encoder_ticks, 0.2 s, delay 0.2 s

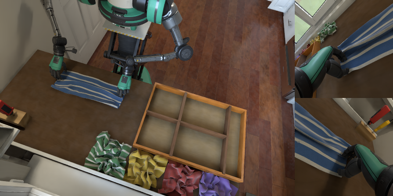R joints -19 73 -17 122 13 -40 64, 378 -316 747, 4 0 -100, 100 0 4, 48, tips 14 15 125, 21 78 125, 4 78 125, -12 79 122, -27 81 110. L joints 15 43 -57 124 -6 -74 68, 368 102 746, 4 0 -100, -100 -1 -4, 28, tips 14 -26 124, 24 -68 126, 7 -69 125, -10 -40 66, -21 -39 60. Torso joints 266. Base. Camera 901 366 1764, -47 -8 -88, -30 95 7
1835,2880,1856,3436,2192,1589,2773,48,14,15,125,21,78,125,4,78,125,-12,79,122,-27,81,110,2217,2534,1401,3455,1976,1210,2825,28,14,-26,124,24,-68,126,7,-69,125,-10,-40,66,-21,-39,60,266,0,0,2048

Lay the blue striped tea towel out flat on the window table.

1846,2873,1850,3429,2195,1590,2765,68,16,3,125,21,86,125,4,86,125,-12,87,122,-27,88,110,2227,2527,1406,3440,1985,1215,2817,68,17,-1,123,24,-85,126,6,-86,125,-10,-40,66,-21,-39,60,266,0,0,2048
